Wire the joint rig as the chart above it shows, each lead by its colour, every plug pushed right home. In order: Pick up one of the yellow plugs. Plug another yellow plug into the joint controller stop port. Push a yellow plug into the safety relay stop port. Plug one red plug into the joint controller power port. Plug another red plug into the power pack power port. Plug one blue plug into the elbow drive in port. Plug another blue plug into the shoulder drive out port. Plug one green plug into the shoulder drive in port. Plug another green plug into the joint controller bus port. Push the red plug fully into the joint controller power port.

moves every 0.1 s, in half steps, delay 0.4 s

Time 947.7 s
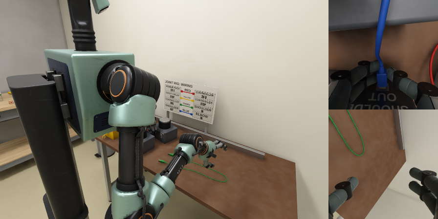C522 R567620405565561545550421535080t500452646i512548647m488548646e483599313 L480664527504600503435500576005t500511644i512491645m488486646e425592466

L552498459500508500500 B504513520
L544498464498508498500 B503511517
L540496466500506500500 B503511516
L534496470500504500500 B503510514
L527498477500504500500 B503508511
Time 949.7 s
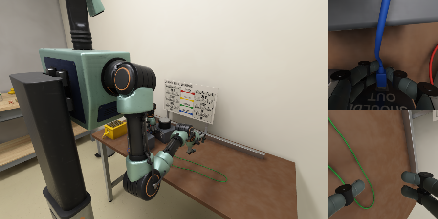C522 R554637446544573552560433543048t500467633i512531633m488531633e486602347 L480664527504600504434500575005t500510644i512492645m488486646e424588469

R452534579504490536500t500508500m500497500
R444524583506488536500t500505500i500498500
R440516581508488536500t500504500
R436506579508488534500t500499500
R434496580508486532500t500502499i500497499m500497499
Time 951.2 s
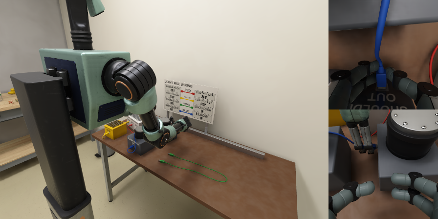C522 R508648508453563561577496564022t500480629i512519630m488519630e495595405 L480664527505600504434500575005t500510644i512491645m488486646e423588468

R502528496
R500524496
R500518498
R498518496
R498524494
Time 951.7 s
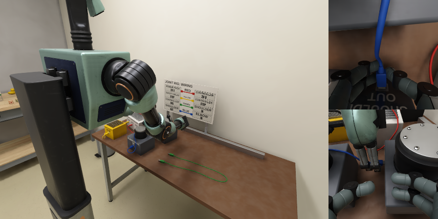C522 R501647513444557560573500568022t500480630i512519631m488519631e497590412 L480664527505600504434500576005t500510644i512491645m488486646e423588468

R497530490m500502502
R497530488m500504504
Rm500505506
Rm500507507
Rm500508508
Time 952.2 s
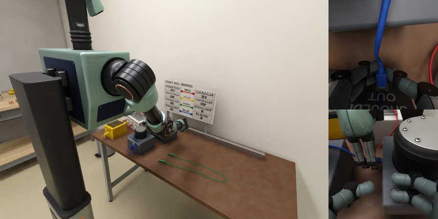C522 R502651515444556561573498568020t500480630i512519631m488516627e499587414 L480664527505600504434500575005t500510644i512492645m488486646e424588468

Rm500509509
Rm500511510 L498498500500504500500
Rm500512510 L498498500500506500500
Rm500513510 L500498502
Rm500514511 L502498506498502502500
Rm500515511 L506498508
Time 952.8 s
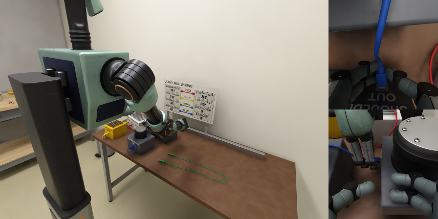C522 R502651515445557561573497568020t500480630i512519631m488514626e499587415 L480664527505600504435500576005t500510644i512492645m488486646e424588469

Rm500516511 L509496510
Rm500516511 L511496511
Rm500517511 L513496513
Rm500517511 L515494515
Rm500518511 L517494517
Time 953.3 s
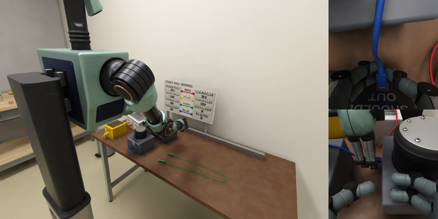C522 R502651514445557561573497568020t500480630i512519631m488516628e500587415 L480664527504600503437500578004t500510644i512491645m488486646e424587470

hold
Rm500518511 L517494517
Rm500519510
hold
Rm500519510
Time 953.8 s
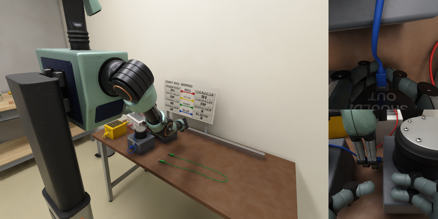C522 R502651514445557561573497568021t500480630i512519631m488517629e500587415 L480664528503600503437500578004t500510644i512491645m488486646e425585472

Rm500519510 L519494519
Rm500520510 L521492521
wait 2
L511496509
L500496500
L498498498
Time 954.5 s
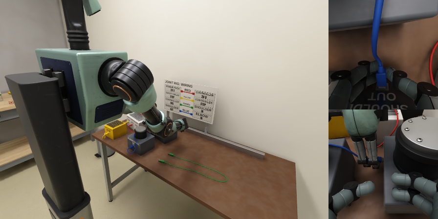C522 R501651514445557561573497568022t500480630i512519631m488518630e500587414 L480664528503600502437500578004t500510644i512491646m488486646e426584473

hold
Rm500523511 L500498500
R497532488496500502500m500524511
Rm500524511
Rm500525511
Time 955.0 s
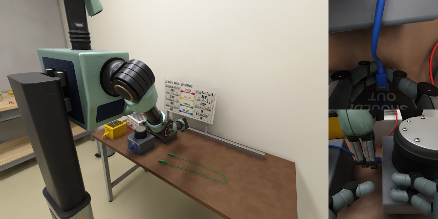C522 R502651514445557561573498568020t500480630i512519631m488515629e499587414 L479664527505600504437500578004t500510644i512492646m488486646e424587469

Rm500526511
L498500500500502498500
Rm500527511 L496502498502506498500
L496504498502506498500
L496506500502506498500
Rm500527510
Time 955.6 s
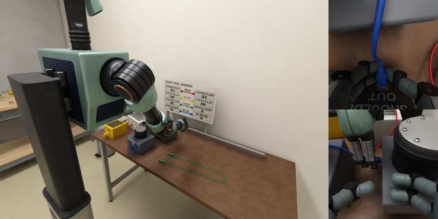C522 R502651514445557561574498568020t500480630i512519631m488516629e499587414 L479664527505600504437500578004t500510644i512492646m488486646e424587469

R497532490m500528510
hold
hold
L498508500
hold
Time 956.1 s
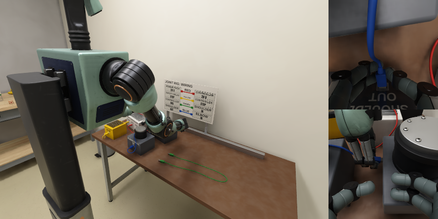C522 R502651514445557561574498568021t500480630i512519631m488517629e499587414 L479664527508599506440500580004t500510644i512492645m488486646e422589468

L500508500
L500508502
hold
hold
L502508504
hold
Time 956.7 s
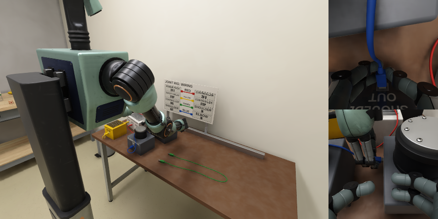C522 R501651514445557561574498568022t500480630i512519631m488518629e499587414 L479665527508599506440500580004t500510644i512492645m488486646e422589468

L504506508
L507506510
Rm500525510 L511504509
L511504511
Rm500524510 L513502513
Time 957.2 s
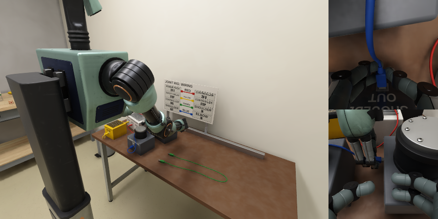C522 R501651514445557561574497568022t500480630i512519631m488519629e499587414 L479665528508600506440500580004t500510644i512492645m488486646e423589468

Rm500523510 L515502515
hold
Rm500522510
hold
Rm500521510
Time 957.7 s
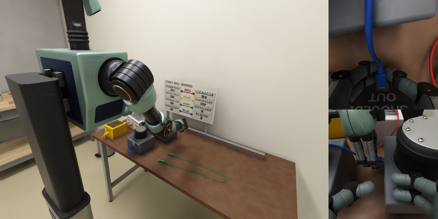C522 R501651513445557562574497568023t500480630i512519631m488520629e499587414 L479665528507600505441500580004t500510644i512492645m488485646e423588470

hold
L515504515
Rm500520511
L515506515
Rm500519511 L517506517
Rm500519510 L517506517
L517506517
L517506517
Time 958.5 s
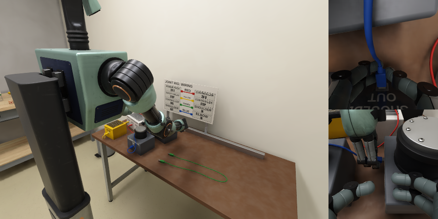C522 R501651513446557562574497568023t500480630i512519631m488520629e499587414 L479665528507600505441500581004t500510643i512492645m488485646e424587470

Rm500518510
Lt500476486m500524490
hold
Rm500518510
hold
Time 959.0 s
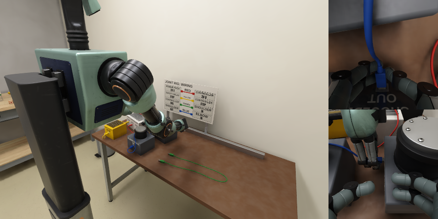C522 R501651513446557562574497568022t500480630i512519631m488520630e499587414 L480665528507600505441500581004t500509643i512491646m488485646e424586471

L517502517
Rm500517510
L519500519
hold
L519500519
L521498521
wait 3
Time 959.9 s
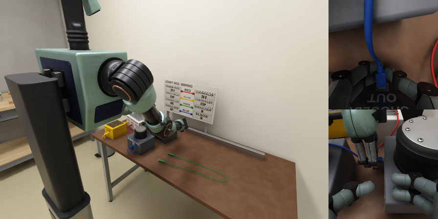C522 R501651513446557562574497568022t500480630i512519631m488519630e499587414 L480665528507600505441500581004t500509643i512491646m488485646e424586471

L513498511
Rm500516510 L504498504
L500498500
L498498498
Rm500521511 L498498498
Rm500522511
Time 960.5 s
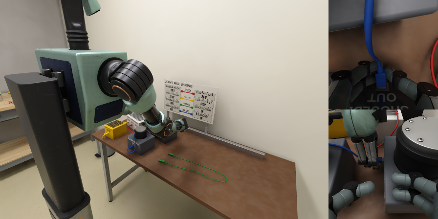C522 R501651513446557562574497568022t500480630i512519631m488519630e499587414 L480665528507600505441500580004t500509643i512491646m488485646e424587471

Rm500523511
Rm500524511
Rm500525511 L500500502500500500500
hold
Rm500526510
Rm500526510
Rm500527510
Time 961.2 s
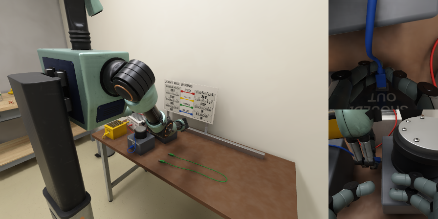C522 R502651514445557561574498568020t500480630i512519631m488515629e499587414 L479665528508600506440500580004t500509643i512491646m488485646e422589468

Lt500481490i500514492m500520492
Rm500527510 Lt500495497i500502497m500509497
Rm500527510 Lt500507501i500493500m500499500
Rm500527510 Lt500510502i500491501m500497500
Rm500527510 Lt500510502i500491501m500497500
Lt500506502m500498500
Lt500501500i500498500
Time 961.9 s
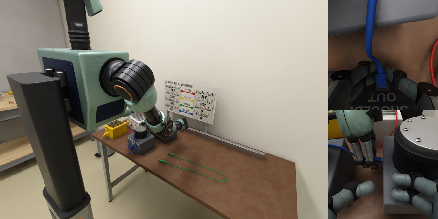C522 R502651514445557561574498568021t500480630i512519631m488517629e499587414 L479665528508599507440500580005t500510644i512491646m488485646e422589468

Lt500499500
L504500502498496502500i500501500
L504496500496490504500m500501500
L504494500494486504500
L504494500494486504500
